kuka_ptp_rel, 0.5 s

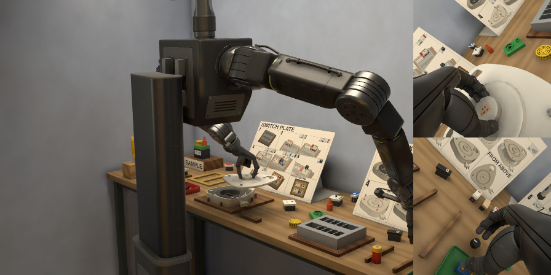R joints 69 71 -121 84 24 -3 66, 455 -437 113, 0 0 -100, 98 22 0, 36, tips 13 15 104, 20 64 106, 5 63 105, -8 34 55, -18 32 50. L joints 21 71 -75 130 -1 -51 77, 336 224 152, 0 0 -100, -98 20 0, 33, tips 12 -15 104, 20 -60 106, 5 -61 105, -8 -36 47, -18 -35 43. Torso joints 940. Base. Camera -659 -1349 669, 46 87 -20, 88 -47 -3

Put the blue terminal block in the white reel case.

R: PTP_REL {A1 0.05, A2 -0.32, A3 -0.34, A4 -0.74, A5 0.20, A6 0.61, A7 0.09}
R: GRIP(36.1)
L: PTP_REL {A1 0.20, A2 -0.38, A3 -0.01, A4 0.01, A5 0.28, A6 -0.48, A7 -0.31}
L: GRIP(18.5)
SET_base({forward 2.7, left -17.9, turn_left -1.76})
